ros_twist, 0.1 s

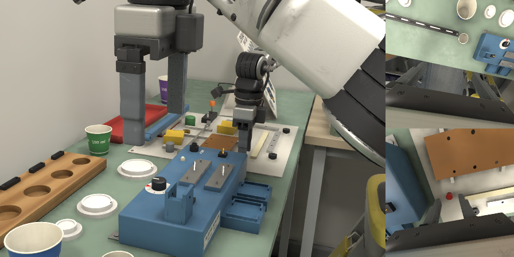R 307 -194 861, 0 0 -100, 0 -100 0, 42. L 302 394 1112, 0 0 -100, 0 -100 0, 110. Base. Camera 122 837 1261, 28 -90 -32, -95 -31 4

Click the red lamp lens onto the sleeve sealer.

right_twist: {linear: {x: 0.000, y: -0.001, z: -0.055}, angular: {x: 0.00, y: 0.00, z: 0.00}}
right_gripper: {position: 0.042}
left_twist: {linear: {x: 0.000, y: 0.000, z: 0.000}, angular: {x: 0.00, y: 0.00, z: 0.00}}
left_gripper: {position: 0.110}
cmd_vel: {linear: {x: 0.000, y: 0.000}, angular: {z: 0.00}}
